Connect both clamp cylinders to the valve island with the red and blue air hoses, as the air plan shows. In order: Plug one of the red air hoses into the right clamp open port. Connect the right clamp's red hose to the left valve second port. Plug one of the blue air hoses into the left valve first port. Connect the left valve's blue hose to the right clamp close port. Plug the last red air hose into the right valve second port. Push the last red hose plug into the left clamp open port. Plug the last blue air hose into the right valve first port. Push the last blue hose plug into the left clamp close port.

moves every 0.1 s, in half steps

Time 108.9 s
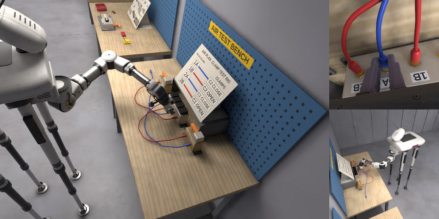C546 R539745477545588516466500594014e438681515

hold
hold
R505500503
R497500500500500497500
hold
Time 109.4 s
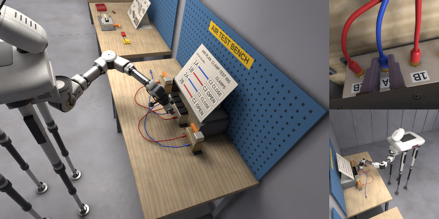C546 R539745477546587516466500594014e437681515

hold
R497500500
hold
R497500500500500500522
hold
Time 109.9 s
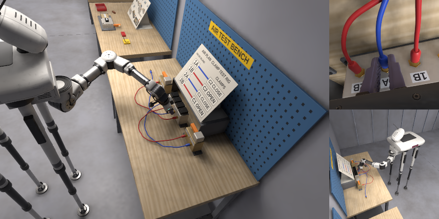C546 R539745477546587516467500594014e437682516

hold
hold
hold
hold
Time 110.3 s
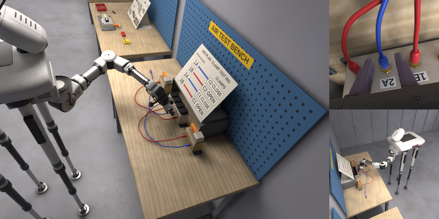C546 R539745477546587516466500594036e437682516

hold
hold
hold
R489480499e492480499
R476456503500496500500e479464503
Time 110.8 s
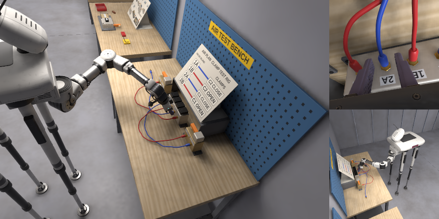C546 R537742477546587516466500594036e436680516

R460438522500486500500
R449430542500476500500
R444436563500468500500
R443446577500464500500e445490522
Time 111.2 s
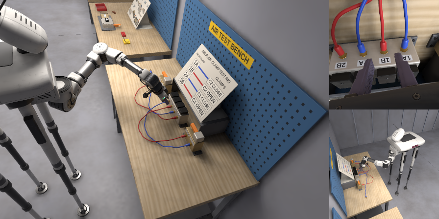C546 R526728487543587525449500586036e426671519

R443458587500462500500e448500522
R447468594500460500500e448492516
R451476599503460500500e451486511
R455484601503462500500e457488509
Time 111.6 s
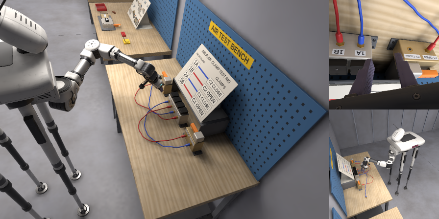C546 R515721508534587537426500567036e414670523

R459492602502462499500e461492507
R462496605502462499500e466494506
R465502608500462500500e476500506
R468508608501462502500e484506506
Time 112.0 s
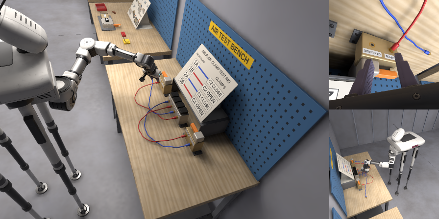C546 R507721531522586545410500544036e407669524

R473516609503462500500e494512505
R478520608503464500500e501514504
R481524605502464499500e508518503
R483528605502464499500e517524504
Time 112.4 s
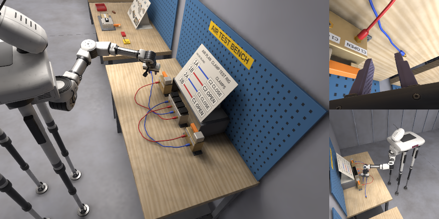C546 R503726555509586550401500517036e407672525

R486534605503466500500e525524502
R490538604503466500500
R493540602503466500500
R495544597503468500500
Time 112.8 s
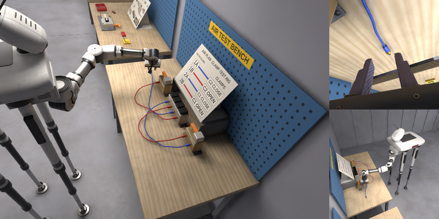C546 R500734577495585552400500491036e415679525

R497544588503472500500
R498542574502476499500e555536487
R499536554502486499500e540528488
R500528537e526520493
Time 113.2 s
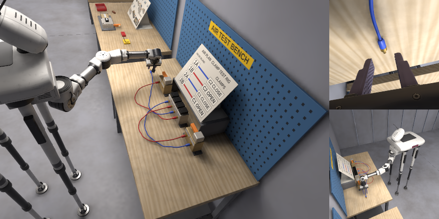C546 R500742592487585551403500476036e425688523

R502518517
hold
R502500499
hold
hold
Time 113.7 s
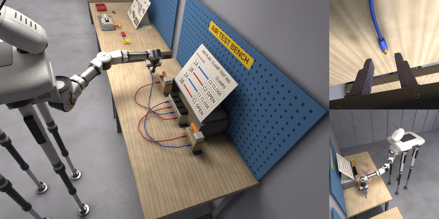C546 R500744593488585552403500477036e427689522

hold
hold
R502500499
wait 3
R498522507
R496544514500498500500
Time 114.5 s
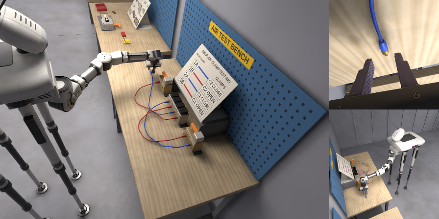C546 R500747594488585551403500476036e427690522

R496554514
R496546511
R497532508
R498518504
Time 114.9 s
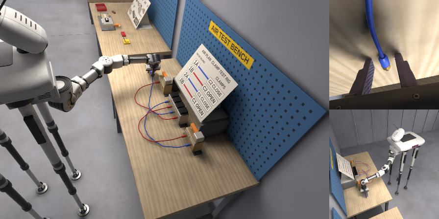C546 R499755596487585551403500476036e428696522

R500508503
hold
hold
R498504501500500500464
R498502501
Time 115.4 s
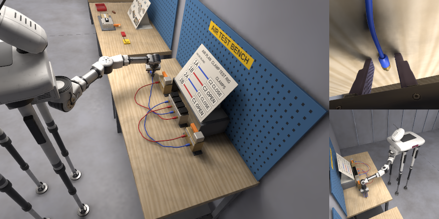C546 R499755596487585552403500476036e429696522

R498500501
hold
R501500502
hold
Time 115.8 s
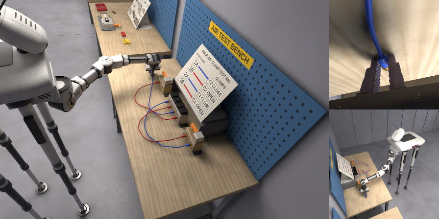C546 R499755597487585551403500476014e428696522

hold
hold
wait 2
R496484493
R493466483500502500500e477470510
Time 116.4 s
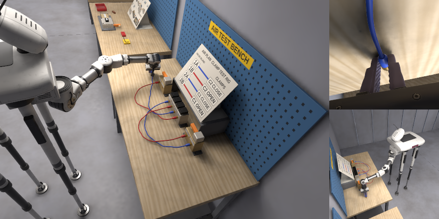C546 R499753596487585552403500476014e427695523

R488454468500514500500
R484450455498526501500
R481454445497532500500
R481464439497536500500
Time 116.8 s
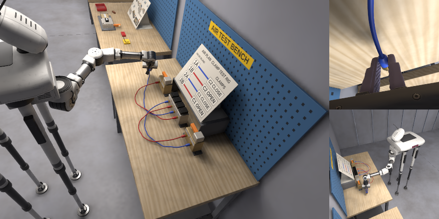C546 R495743585498585553400500496014e413686527

R481472436498538501500e424466511
R484478437498538501500e430468505
R487482437497538500500e436476503
R491486438499538498500
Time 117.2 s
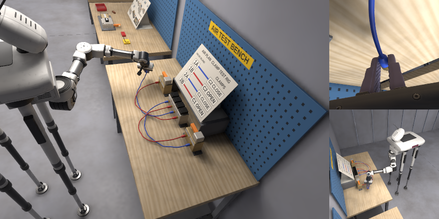C546 R492738572513585551403500524014e397680529

R493490440500538500500
R497492442498538501500
R499494442498536501500
R504496444499536498500e466496498
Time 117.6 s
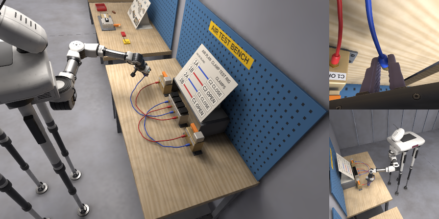C546 R491737559526585546413500550014e387679529

R508500445499538498500e470494497
R511500445498538501500e477502499
R515502447498538501500e484510500
R519506449500538500500e489512502
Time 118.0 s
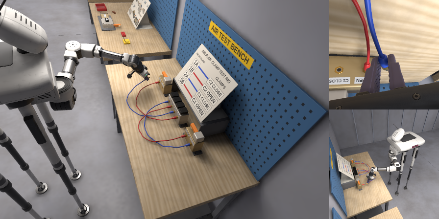C546 R493737547538585536431500573014e382679529

R522508452500538500500e494512502
R526510453500536500500e501518504
R531514454497536500500e510520505
R537514460497536500500e520516504
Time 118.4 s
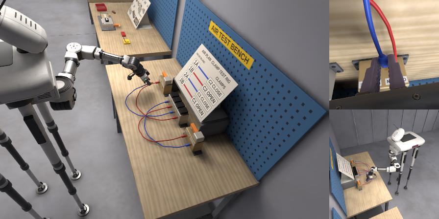C546 R500739537546586524454500589014e382682529

R539516468500530500500
R538520477500522500500
R535520491500512500500
R528516499
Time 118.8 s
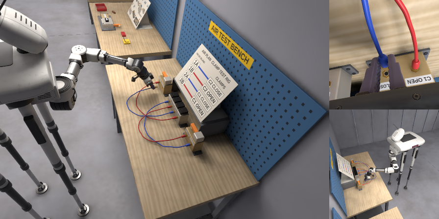C546 R507743533549586517467500594014e389686530

R515508502
hold
R498500501
hold
hold
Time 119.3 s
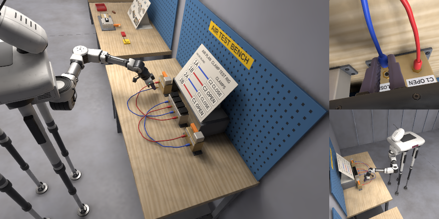C546 R509744533549586517467500594014e390687530

hold
R510502499
R521504500
R525504502
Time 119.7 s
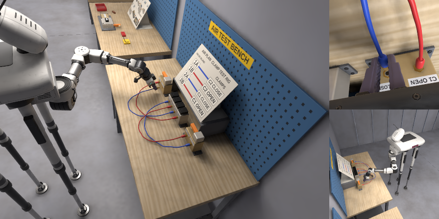C546 R512745533549586517467500594014e393688530

R524502503
R521500506
R517500504
R512500505e510498499
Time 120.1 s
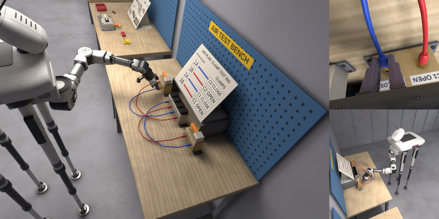C546 R516745534549586517467500594014e397689530

R511500504e511492498
R508498503e507496499
hold
hold
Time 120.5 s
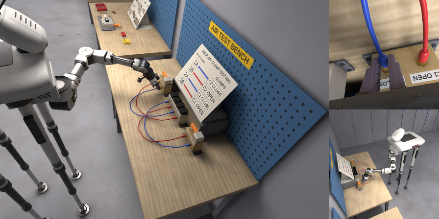C546 R517745534549586517467500594014e399688530

hold
R511500504500498497500
R519500507
R524500509502500496500
R524498509
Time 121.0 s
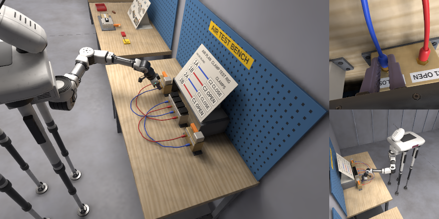C546 R518745535549586517467500594014e400688530

R522500510
R515498505
hold
hold
R505500503500500497500
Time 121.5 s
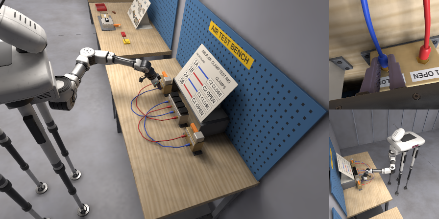C546 R519745535549586517467500594014e401689530

R497500500
R496500498502500499500
hold
hold
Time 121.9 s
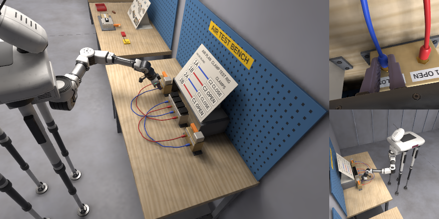C546 R519745535549585518467500594014e400689530

R497500497498500501522
hold
hold
hold
hold
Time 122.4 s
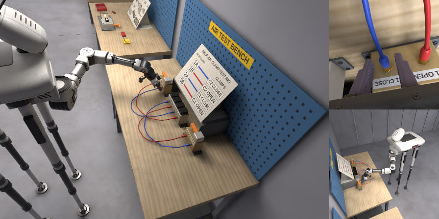C546 R519745535549585517467500594036e400689530

hold
hold
hold
R490480498
R481460493e477472499
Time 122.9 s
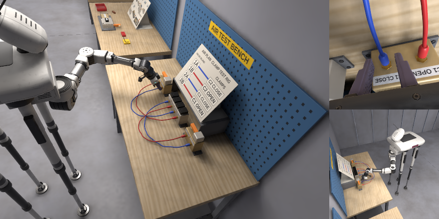C546 R517742535549585517467500594036e399688530

R465442488e468460497
R453432483e454460496
R442428479498500501500e447462494
R434432476e438460490
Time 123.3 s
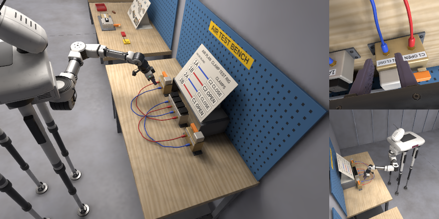C546 R506727531549586517466500594036e390680529

R427440474500500503500e433462487
R422450472e431472486
R425462473e433480484
R434470476497500503500e439484485
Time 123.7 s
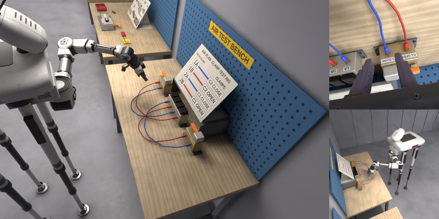C546 R490717525548586517466500594036e374673526

R447480480e453488486
R461488486
R478496493
hold
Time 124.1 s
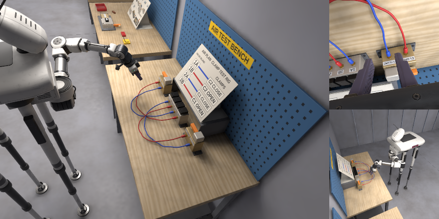C546 R483715523547587517466500594036e366671524

hold
hold
R500500500
hold
